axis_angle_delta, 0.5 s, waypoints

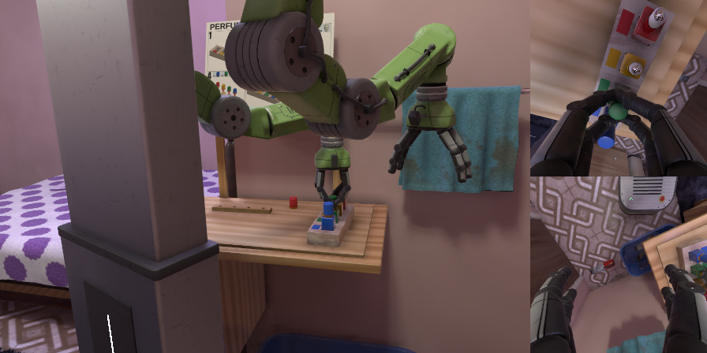R 459 -236 238, 2 0 -100, -1 100 0, 126, tips 18 -74 147, 18 74 147, -18 74 147, -18 -74 147. L 522 50 105, -1 0 -100, 65 -76 0, 0, tips 20 0 145, 18 -7 147, -18 -1 144, -18 6 146. Base. Camera -461 -593 472, 72 65 -24, 66 -75 -4

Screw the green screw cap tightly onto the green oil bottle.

right position: 0.0 0.0 0.0; rotation: -0.99 0.06 -0.14 0.1; thumb: 0.0 0.0 0.0; index: 0.0 0.0 0.0; middle: 0.0 0.0 0.0; ring: 0.0 0.0 0.0
left position: 0.0 0.0 -0.4; rotation: -0.01 0.00 -1.00 61.7; thumb: -0.2 -1.7 -1.1; index: 0.0 3.1 -2.0; middle: 0.0 2.4 -1.5; ring: 0.0 -2.9 -1.8
base: 0.0 0.0 0.0
